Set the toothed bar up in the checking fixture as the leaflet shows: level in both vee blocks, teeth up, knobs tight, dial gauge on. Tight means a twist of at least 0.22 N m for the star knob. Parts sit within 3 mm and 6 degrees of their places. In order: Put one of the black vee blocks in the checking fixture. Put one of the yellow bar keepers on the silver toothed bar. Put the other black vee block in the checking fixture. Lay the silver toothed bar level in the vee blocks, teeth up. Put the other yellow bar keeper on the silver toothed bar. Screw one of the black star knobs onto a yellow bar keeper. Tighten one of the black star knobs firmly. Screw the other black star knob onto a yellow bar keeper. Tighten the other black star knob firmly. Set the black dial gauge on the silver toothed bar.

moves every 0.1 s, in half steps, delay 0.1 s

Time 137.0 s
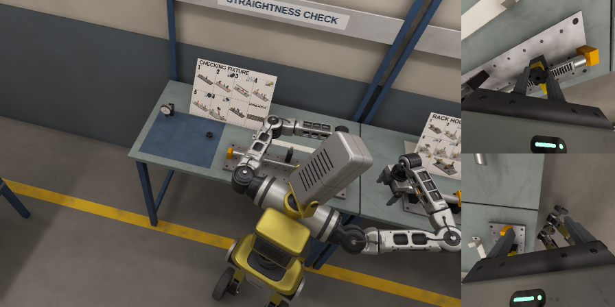C552 R683790430500600500509500400100e699749361 L637813481500600500557500418032e567767495

L500500500500534500500
L502500499501534502500
L502500499500536500500
L502500499500536500500
L500500500500534500500
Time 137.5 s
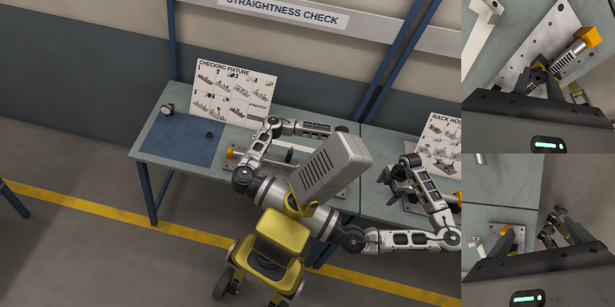C552 R683790430500600500509500400100e699749361 L637813481500600500523500403032e567767495

L500500500500528500500
L500500500500520500500
L500498500500512500500
hold
hold
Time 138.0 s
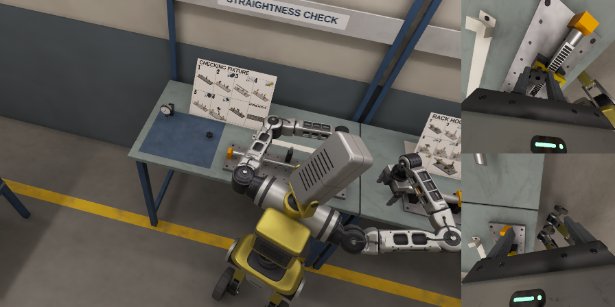C552 R683790430500600500509500400100e699749361 L637813480500600500506500400032e567767495

L502500499500498500515
hold
L500500500
hold
L498500501501498502500
L498500501500486500500
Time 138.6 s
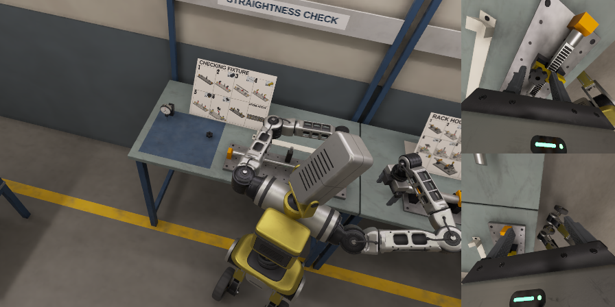C552 R683790430500600500509500400100e699749361 L637813480500600500508500400047e567767495

L498500501500470500500
L498500501500460500500
L500500500500452500500
L500500500500432500500
L500500500500414500500
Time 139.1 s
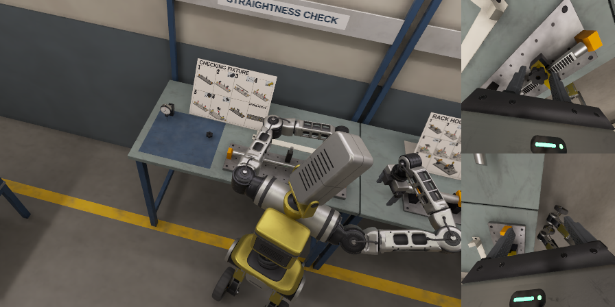C552 R683790430500600500509500400100e699749361 L637813481500600500550500413047e567767495

L500500500500408500500
L500500500500406500500
L501500502500406500500
L501500502500406500500
L500500500500404500500
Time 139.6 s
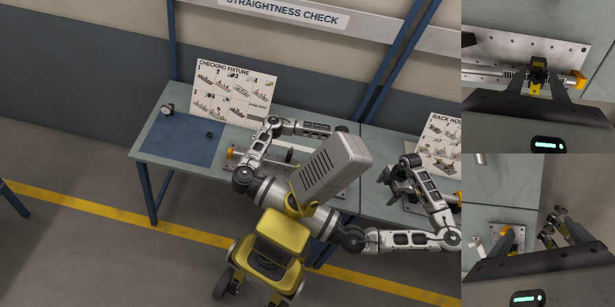C552 R683790430500600500509500400100e699749361 L637813481500600500599500485047e567766495

L500500500500404500500
L500500500500406500500
L500500500500406500500
L500500500500406500500
L500500500500406500500
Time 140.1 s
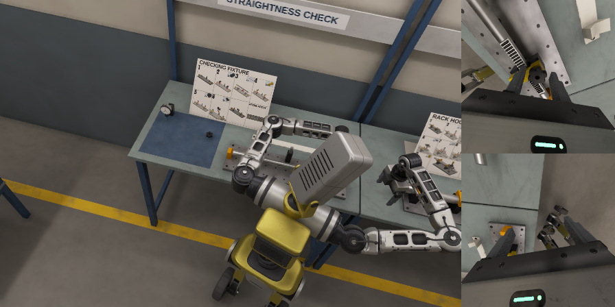C552 R683790430500600500509500400100e699749361 L637813481500600500573500569047e566766495

L500500500500406500500
L499500498500406500500
L499500498501404502500
L500500500501404502500
L500500500502406499500
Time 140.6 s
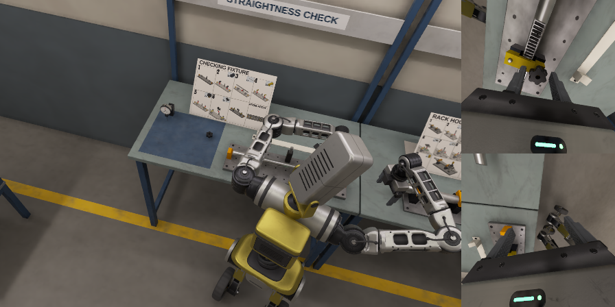C552 R683790430500600500509500400100e699749361 L637813481499600500490500599047e567765495

L500500500502406499500
L500500500500406500500
L500500500500406500500
L500500500500404500500e497486499
L500500500500404500500
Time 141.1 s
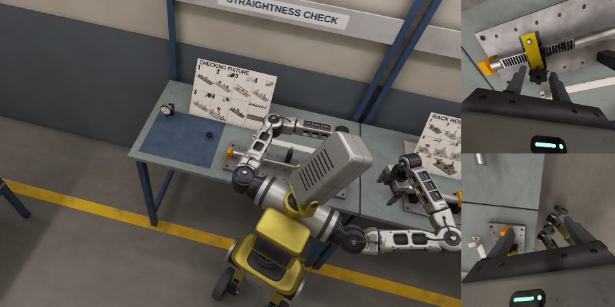C552 R683791430500600500509500400100e699749361 L637813481499600500421500561047e566764495

L500500500500406500500
L500500500500406500500
L500500500500406500500
L500500500500408500500
L500500500500426500500
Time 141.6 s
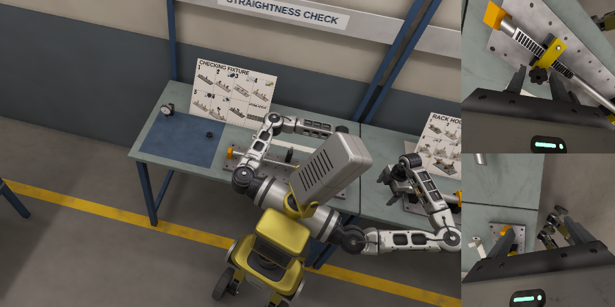C552 R683790430500600500509500400100e699750361 L637813481500600500406500467047e566761494

L500500500500448500500
L500500500500472500500
hold
hold
L500500500500500500500
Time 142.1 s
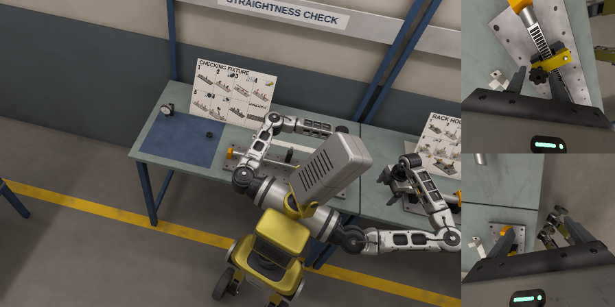C552 R683790430500600500509500400100e699750361 L637813481500600500417500444047e566761494

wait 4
L500500500500500500496
hold
L500500500500500500496
hold
L500500500500500500496
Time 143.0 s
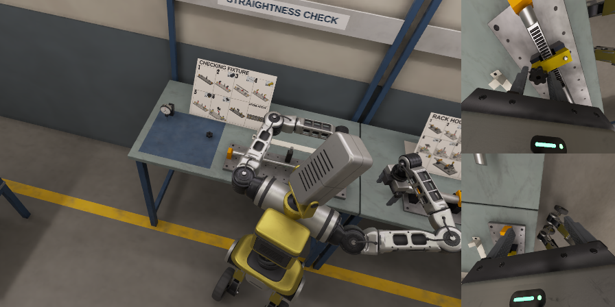C552 R683790430500600500509500400100e699750361 L637813481500600500417500444039e566761494

hold
L500500500500500500496
hold
L501500502500500500496
hold
L501500502500502500500
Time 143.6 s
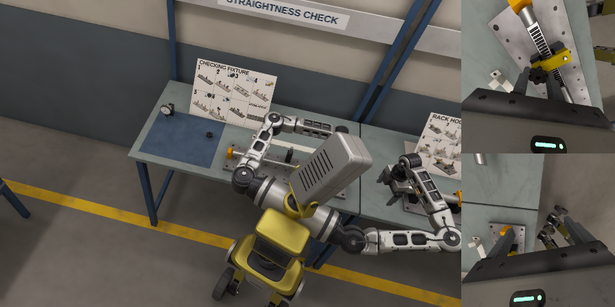C552 R683790430500600500509500400100e699750361 L637813480500600500417500444033e566761494

L501500502500518500500
L500500500500540500500
L500500500500566500500
L501500502500588500500
L501500502500596500500
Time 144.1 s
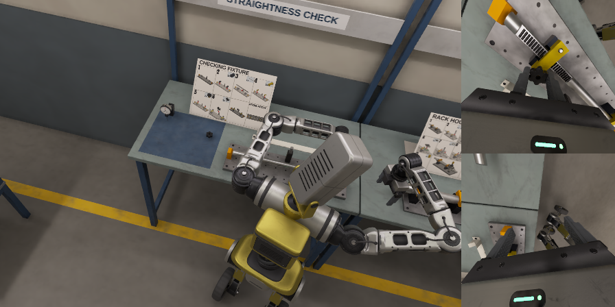C552 R683790430500600500509500400100e699750361 L637814480500600500401500489033e566762495

L503500501500596500500
L501500502500596500500
L501500502500598500500
L501500502500598500500
L501500502500598500500
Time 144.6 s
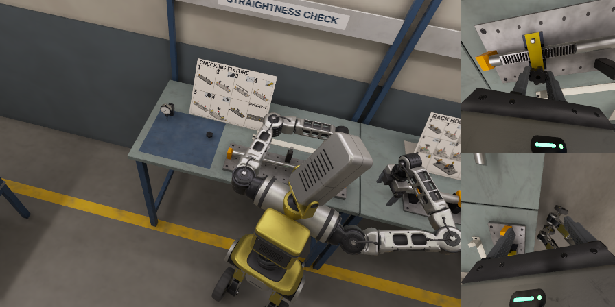C552 R683790430500600500509500400100e699750361 L637814481499600500426500567033e566763495

L503500501500598500500
L503500501500596500500
L501500502500596500500
L501500502500598500500
L501500502500598500500
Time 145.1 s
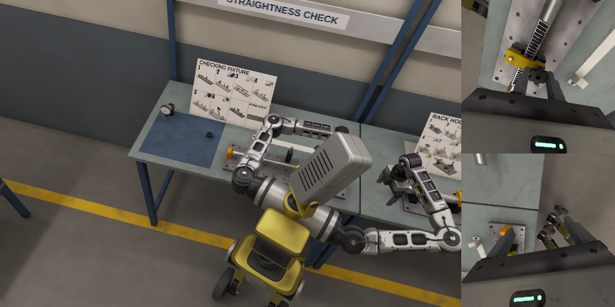C552 R683790430500600500509500400100e699750361 L637814481500600500509500600033e566765495

L501500502500598500500
L501498502500598500500
L501498502500596500500
L501498502500596500500
L501498502498598501500
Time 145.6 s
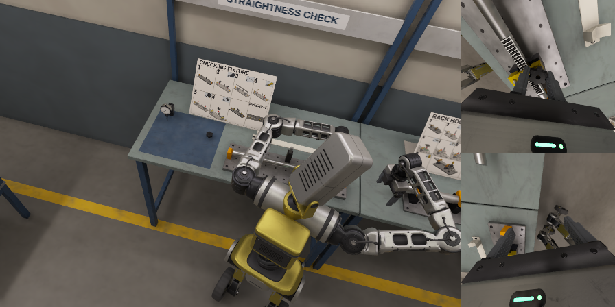C552 R683790430500600500509500400100e699750361 L637814481500600500586500552033e566766495

L501498502498598501500
L501498502500598500500
L503498501500598500500
L503498501500596500500
L503498501500596500500
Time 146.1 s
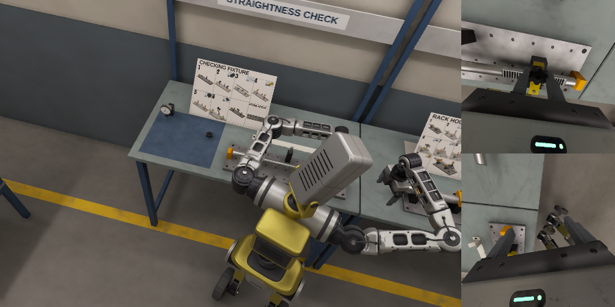C552 R683790430500600500509500400100e699750361 L637814480500600500588500453033e567767495

L503498501500598500500
L503498501500598500500
L503498501500596500500
L503498501500578500500
L503498501500556500500
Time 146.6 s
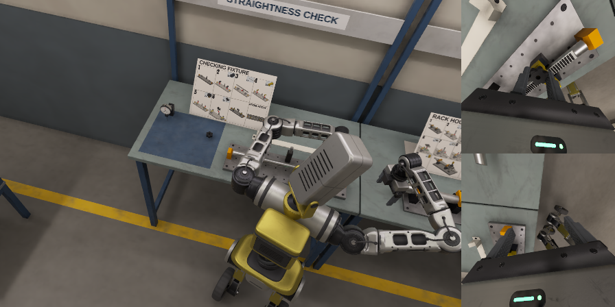C552 R683790430500600500509500400100e699750361 L637814480500600500526500404033e567768495

L503498501500532500500
hold
hold
hold
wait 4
L503498501500500500515
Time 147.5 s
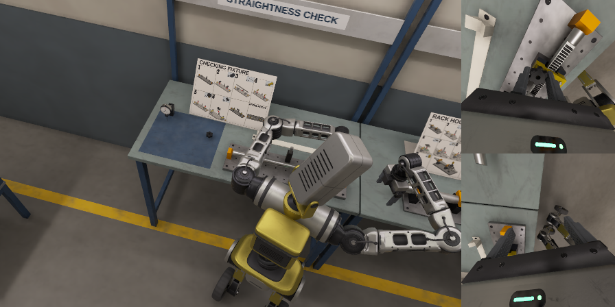C552 R683790430500600500509500400100e699750361 L637814480499600500506500400033e567768495

L503498501500500500514
hold
hold
L499500498500498500500
L499500498500486500500
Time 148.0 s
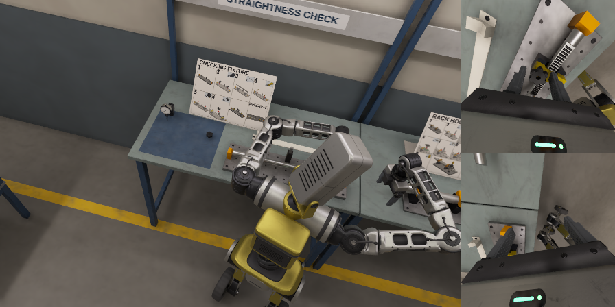C552 R683790430500600500509500400100e699750361 L637813481499600500507500400047e567768495

L500502500500472500500
L498502501500462500500
L498500501500454500500
L500500500500436500500
L502500499500418500500
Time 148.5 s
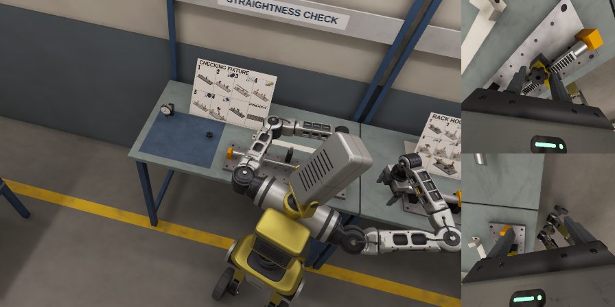C552 R683790430500600500509500400100e699750361 L637814481499600500540500408047e567767495

L502500499502408499500
L500500500502406499500
L498500501500406500500
L499500503500406500500
L501500502500406500500
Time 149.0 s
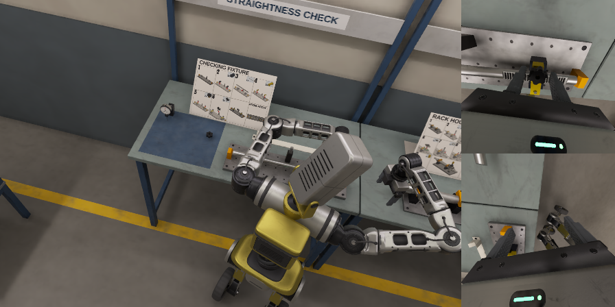C552 R683790430500600500509500400100e699750361 L637814481499600500598501481047e567767495

L500500500500404500500
L500500500500404500500
L500500500500406500500
L500500500500406500500
L500500500502406499500
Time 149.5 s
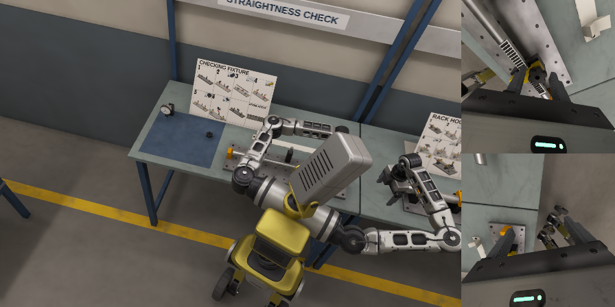C552 R683790430500600500509500400100e699750361 L637814481499600500575501566047e567766495

L500500500502406499500
L500500500500406500500
L500500500500404500500
L500500500500404500500
L499500498500406500500
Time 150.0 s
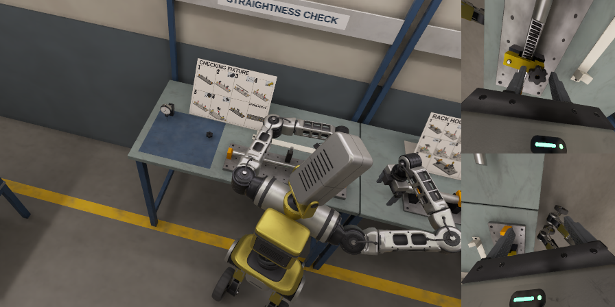C552 R683790430500600500509500400100e699750361 L637814481499600500493500600047e566766495

L500500500500406500500
L500500500502406499500
L500500500502406499500
L500500500500406500500
L500500500500404500500e502490499
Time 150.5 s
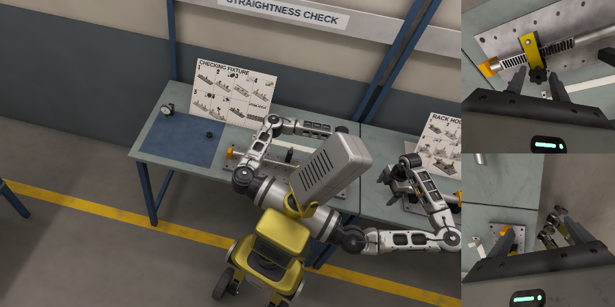C552 R683790430500600500509500400100e699750361 L637814481500600500418500557047e566765495

L500500500500404500500
L500500500500406500500
L500502500500406500500
L500500500500406500500
L500500500500422500500
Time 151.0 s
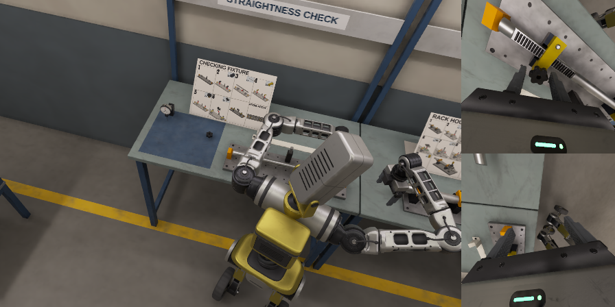C552 R683791430500600500509500400100e699749361 L637814481500600500405500469047e566763495

L500498500500442500500
L502498499500466500500
hold
hold
hold
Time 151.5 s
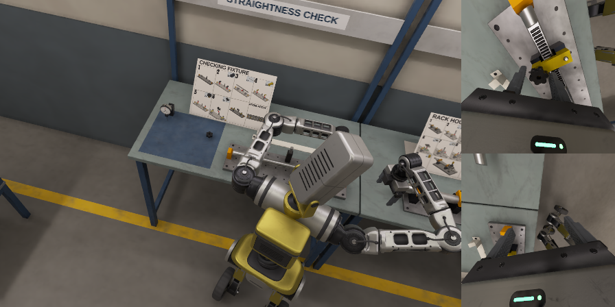C552 R683790430500600500509500400100e699749361 L637814481500600500417500444047e566762495

L500500500500500500496
hold
L500500500500500500496
hold
L500500500500502500496
hold
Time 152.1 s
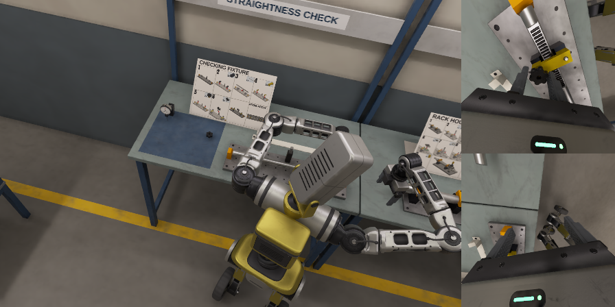C552 R683790430500600500509500400100e699749361 L637814481500600500417500444038e566762495

L501500502500500500496
hold
L501500502500500500496
hold
L501500502500506500500
L501500502500526500500
